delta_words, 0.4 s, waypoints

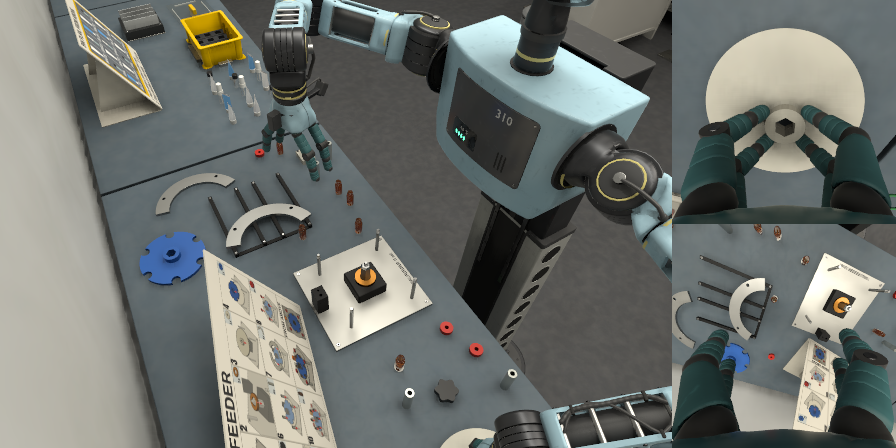R -89 601 697, 0 100 0, 76 0 -65, 112, tips 19 -66 131, 19 66 131, -19 66 131, -19 -66 131. L 237 879 182, 0 100 0, 68 0 -74, 32, tips 19 25 131, 19 -23 132, -19 -19 132, -19 21 132. Base. Camera 1753, -1 76 65, 100 2 0

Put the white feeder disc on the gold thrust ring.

R right 0 tipaway 0 L right 1 tipaway 0 close 19t500484495i500524491m500523489r500477490 B501501500
